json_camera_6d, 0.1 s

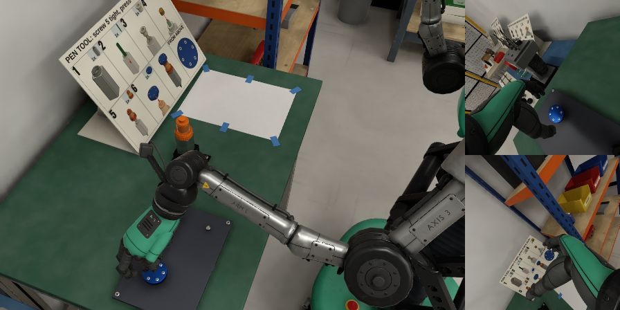R 166 -433 856, -93 35 9, -15 -59 79, 96, tips 15 -12 123, 21 106 124, 4 106 125, -13 107 122, -28 104 102. L -160 191 801, 1 63 78, 74 -53 42, 70, tips 15 -4 124, 24 -89 125, 7 -89 126, -10 -41 66, -21 -39 59. Base. Camera 841, 0 -63 -78
{"right": {"position": [0.166, -0.433, 0.856], "rotation": [-0.330, -0.725, -0.604, -0.149, -0.592, 0.792], "gripper": 0.096, "thumb": [0.015, -0.012, 0.123], "index": [0.021, 0.106, 0.124], "middle": [0.004, 0.106, 0.125], "ring": [-0.013, 0.107, 0.122], "little": [-0.028, 0.104, 0.102]}, "left": {"position": [-0.160, 0.191, 0.801], "rotation": [-0.671, -0.574, 0.469, 0.742, -0.527, 0.416], "gripper": 0.070, "thumb": [0.015, -0.004, 0.124], "index": [0.024, -0.089, 0.125], "middle": [0.007, -0.089, 0.126], "ring": [-0.010, -0.041, 0.066], "little": [-0.021, -0.039, 0.059]}, "base": [0.000, 0.000, 0.000]}

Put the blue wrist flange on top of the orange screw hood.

{"right": {"position": [0.166, -0.433, 0.855], "rotation": [-0.330, -0.725, -0.605, -0.150, -0.592, 0.792], "gripper": 0.096, "thumb": [0.015, -0.012, 0.123], "index": [0.021, 0.106, 0.124], "middle": [0.004, 0.106, 0.125], "ring": [-0.013, 0.107, 0.122], "little": [-0.028, 0.104, 0.102]}, "left": {"position": [-0.160, 0.213, 0.825], "rotation": [-0.667, -0.576, 0.472, 0.745, -0.522, 0.416], "gripper": 0.070, "thumb": [0.015, -0.004, 0.124], "index": [0.024, -0.089, 0.125], "middle": [0.007, -0.089, 0.126], "ring": [-0.010, -0.040, 0.066], "little": [-0.021, -0.039, 0.059]}, "base": [0.000, 0.000, 0.000]}
